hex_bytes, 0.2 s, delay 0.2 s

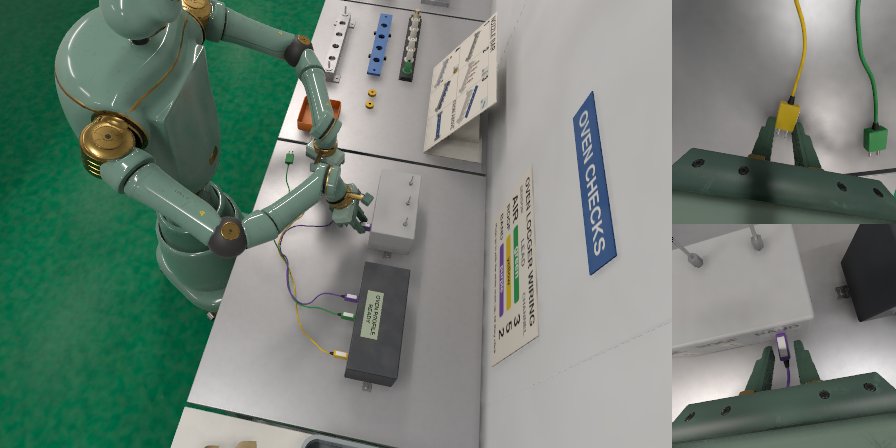R 114 1082 637, 50 86 -10, -19 0 -98, 28. L 7 1125 844, 0 100 0, -83 0 55, 24. Base. Camera 1143, 3 86 51, 100 -4 0

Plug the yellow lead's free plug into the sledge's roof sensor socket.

7EE7E06E177190C6DCBE97F08007207BB7B283AFEF7FC8007FF
